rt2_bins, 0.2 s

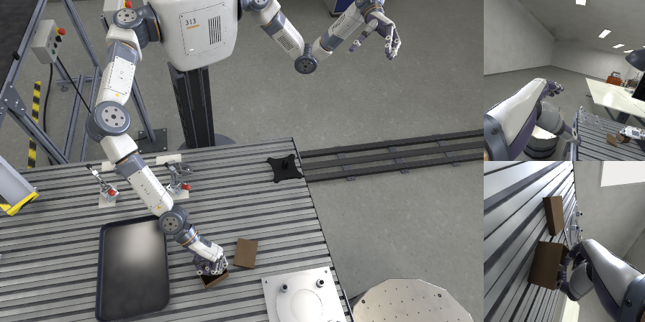R 773 -313 53, 63 -32 -71, 45 89 0, 4, tips 18 32 107, 19 58 109, 6 44 65, -10 42 57, -22 41 52. L 502 387 450, 41 -78 -47, -89 -23 -39, 96, tips 15 12 123, 21 -106 124, 4 -106 125, -13 -107 122, -28 -104 102. Base. Camera 990 -350 1001, -48 29 -83, 49 87 2

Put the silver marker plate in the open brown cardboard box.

0 128 128 128 128 128 128 255 127 127 129 128 129 128 128 128 128 128 128 128 128 128 128 128 128 128 128 128 128 0 128 128 128 128 128 128 128 128 128 128 128 128 128 128 128 128 128 128
